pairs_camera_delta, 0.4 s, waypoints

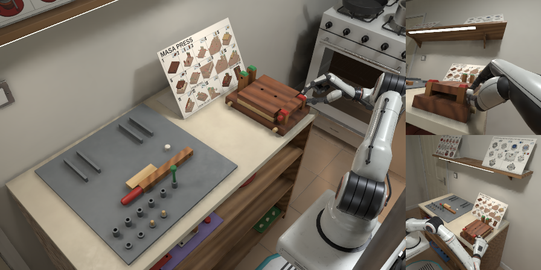R 441 -164 1572, -88 38 29, -44 -87 -21, 5, tips 21 49 176, 22 86 178, 9 64 90, -14 61 80, -31 59 72. Base. Camera 1070, 1 -71 -71

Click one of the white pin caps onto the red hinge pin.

position x=+1 y=+1 z=+0 rotation rx=-2.6 ry=+0.3 rz=+3.9 grip=-5 thumb thumb_x=+2 thumb_y=+21 thumb_z=-7 index index_x=+3 index_y=-20 index_z=-7 middle middle_x=+0 middle_y=+0 middle_z=+0 ring ring_x=+0 ring_y=+0 ring_z=+0 little little_x=+1 little_y=-1 little_z=+0 | base forward=+0 left=+0 turn_left=+0.0
